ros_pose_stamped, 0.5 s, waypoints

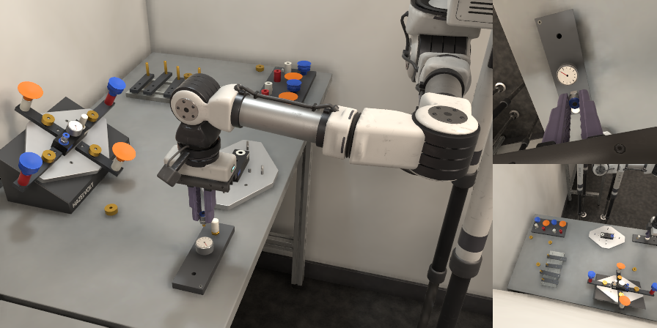R 592 371 947, 0 0 -100, 100 0 0, 12. Base. Camera 289 1085 1573, 25 -79 -56, -96 -29 -1
pose: {position: {x: 0.5921, y: 0.3714, z: 0.9473}, orientation: {x: -0.706, y: -0.708, z: -0.003, w: 0.001}}
gripper: {position: 0.0124}
base: {forward: 0.0000, left: 0.0000, turn_left: 0.000}

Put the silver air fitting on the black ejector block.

pose: {position: {x: 0.6060, y: 0.2178, z: 0.9525}, orientation: {x: -0.703, y: -0.712, z: 0.001, w: -0.001}}
gripper: {position: 0.0000}
